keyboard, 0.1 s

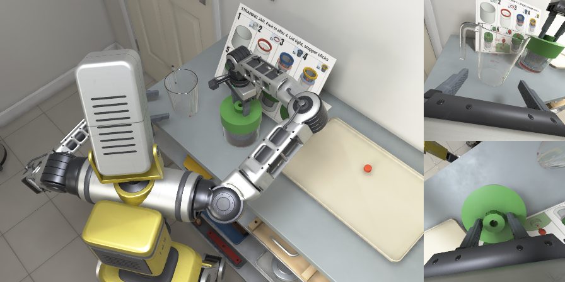R 18 1078 910, 0 100 0, -48 0 88, 55. L -267 1160 1004, 89 26 36, 38 -1 -93, 110. Base. Camera 1229, -6 81 58, 100 7 0

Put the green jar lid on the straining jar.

R> q12
